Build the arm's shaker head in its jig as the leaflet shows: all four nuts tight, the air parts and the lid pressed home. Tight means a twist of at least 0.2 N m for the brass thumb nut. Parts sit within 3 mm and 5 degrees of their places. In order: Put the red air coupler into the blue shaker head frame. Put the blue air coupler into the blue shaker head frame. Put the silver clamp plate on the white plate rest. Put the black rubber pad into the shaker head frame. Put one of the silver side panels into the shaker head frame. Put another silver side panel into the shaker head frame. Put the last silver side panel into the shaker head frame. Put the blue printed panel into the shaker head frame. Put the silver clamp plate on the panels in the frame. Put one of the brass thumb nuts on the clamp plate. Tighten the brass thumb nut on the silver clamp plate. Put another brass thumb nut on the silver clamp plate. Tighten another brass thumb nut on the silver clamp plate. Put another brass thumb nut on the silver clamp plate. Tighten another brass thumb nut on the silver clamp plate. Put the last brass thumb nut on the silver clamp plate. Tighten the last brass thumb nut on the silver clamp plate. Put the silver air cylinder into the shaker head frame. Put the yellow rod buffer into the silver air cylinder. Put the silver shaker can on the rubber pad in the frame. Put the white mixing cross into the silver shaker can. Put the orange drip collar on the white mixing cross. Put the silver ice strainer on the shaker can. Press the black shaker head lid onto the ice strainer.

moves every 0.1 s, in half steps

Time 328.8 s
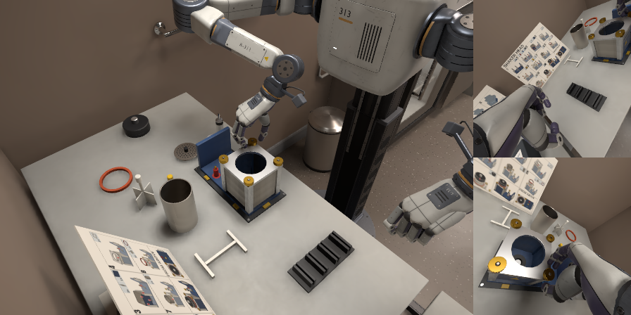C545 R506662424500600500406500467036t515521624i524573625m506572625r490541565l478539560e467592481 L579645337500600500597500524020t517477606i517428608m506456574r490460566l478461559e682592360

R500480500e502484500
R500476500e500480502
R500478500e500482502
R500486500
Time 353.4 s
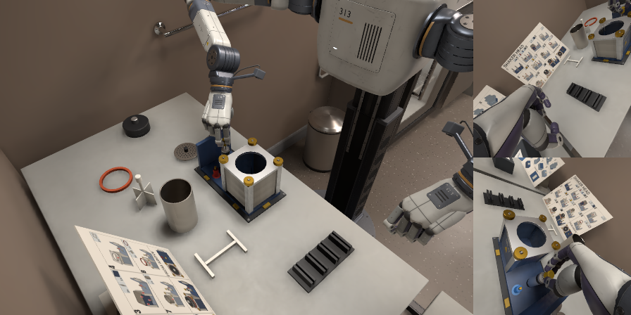C545 R487664428500600498481499402008t515533624i524555625m506558625r490543556l478542551e467593528 L579645337500600500597500524020t517477606i517428608m506456574r490460566l478461559e682592360

hold
hold
Rt502516495i498492497m500492497
Rt501505499i499497499m500497499
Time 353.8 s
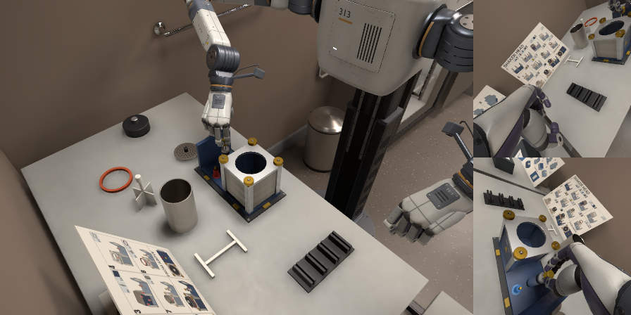C545 R487663428500600499481499402009t515533624i524555626m507559626r490543556l478542551e467593529 L578645337500600500597500524020t517477606i517428608m506456574r490460566l478461559e682592360

Rt500499500i500501500m500501500
Rt500497500i500503500m500503500
Rt500496500i500505500m500505500
Rt500490499i500515499m500511499r500499502l501498502
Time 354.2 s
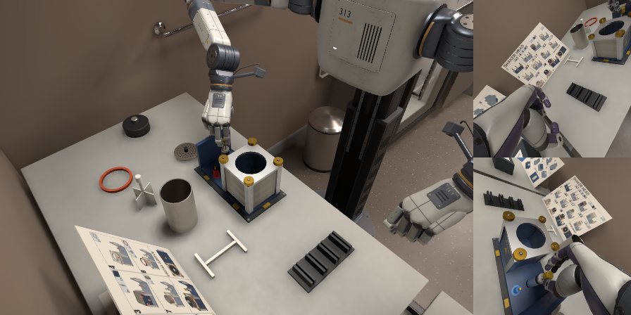C545 R487663427500600498481498402017t515529624i524559626m506563626r490543556l478542551e467592529 L579645337500600500597500524020t517477606i517428608m506456574r490460566l478461559e682592360

Rt500493500i500512500m500508500r500498506l500499503
Rt500497500i499508500r500499504l500499504
Ri499501500r500499503l500499503
Rr500500502l501497504
